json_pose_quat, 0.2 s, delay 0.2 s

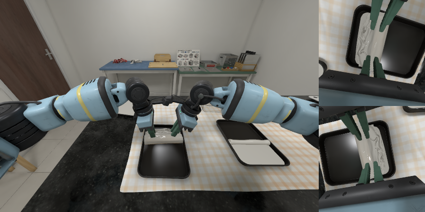R 524 -62 45, 0 37 -93, 100 1 0, 11. L 518 29 45, 0 -21 -98, -100 -1 0, 11. Base. Head 0 35. Camera 212 0 401, 82 0 -57, 0 -100 0
{"right": {"position": [0.524, -0.062, 0.045], "rotation": [0.133, -0.691, -0.698, -0.135], "gripper": 0.011}, "left": {"position": [0.518, 0.029, 0.045], "rotation": [0.074, 0.707, -0.699, 0.074], "gripper": 0.011}, "base": [0.000, 0.000, 0.000], "head": [0.002, 0.612]}

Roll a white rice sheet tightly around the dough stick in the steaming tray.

{"right": {"position": [0.522, -0.062, 0.042]}, "left": {"position": [0.516, 0.028, 0.043]}}
